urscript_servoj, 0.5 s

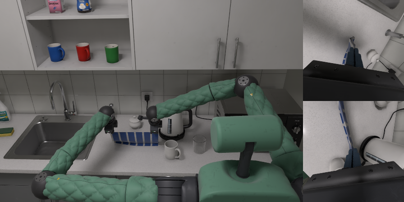R joints 115 -9 -115 88 90 -64 7, 733 343 1048, 44 1 -90, 90 1 44, 2. L joints 42 80 -35 109 73 -76 -63, 733 608 1047, 44 2 -90, 90 1 44, 2. Torso joints 681. Camera -633 254 2027, 87 7 -49, 6 -100 -3
servoj([2.0114, -0.1640, -2.0119, 1.5277, 1.5652, -1.1154, 0.1205]) # right
rq_move(251) # right
servoj([0.7360, 1.4006, -0.6186, 1.9069, 1.2742, -1.3187, -1.1078]) # left
rq_move(250) # left
set_torso([0.681])

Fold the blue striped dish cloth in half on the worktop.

servoj([2.0224, -0.2140, -2.0530, 1.7095, 1.3426, -1.1347, 0.4303]) # right
rq_move(255) # right
servoj([0.5512, 1.6731, -0.7154, 2.0939, 1.2084, -0.8796, -0.9317]) # left
rq_move(251) # left
